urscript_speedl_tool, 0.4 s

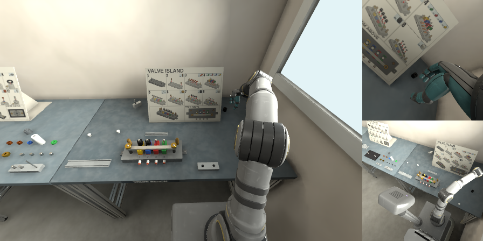R 275 423 557, 0 100 0, -2 0 100, 40, tips 12 13 104, 18 65 105, 4 65 105. Base. Camera 551, 0 69 72, 100 0 0

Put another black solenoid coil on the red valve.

speedl(in_tool([0.000, 0.166, 0.100, 0.00, 0.00, 0.00]), a=5)
rq_move(130)
set_thumb([0.000, 0.000, 0.000])
set_index([0.000, 0.000, 0.000])
set_middle([0.000, 0.000, 0.000])
set_base([0.000, 0.000, 0.000])
